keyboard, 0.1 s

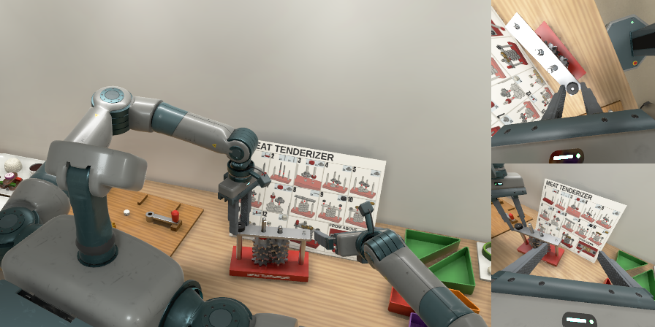R 270 941 1074, -14 54 83, 99 0 17, 128. L 8 1020 1189, 0 100 0, -60 0 -80, 38. Base. Camera 1169, 1 57 82, 100 -2 0

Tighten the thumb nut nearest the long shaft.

L> x4
